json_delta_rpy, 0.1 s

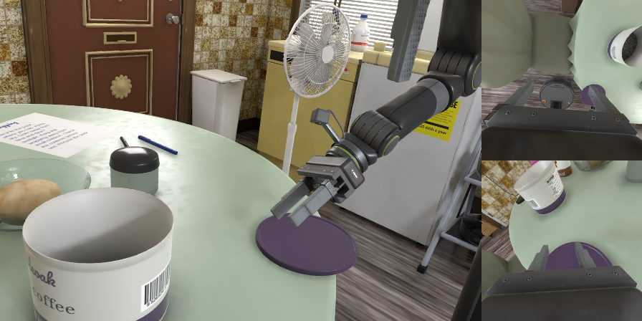R 435 -277 59, 82 -17 -54, -41 -84 -36, 52. L 620 -19 344, 0 0 -100, 0 -100 0, 110. Camera 928 44 386, -69 -61 -39, -69 72 10

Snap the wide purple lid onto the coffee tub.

{"right": {"position": {"x": -9.4, "y": 2.5, "z": 0.0}, "rotation": {"roll": 3.0, "pitch": -2.7, "yaw": -0.8}, "grip": 0.45}}
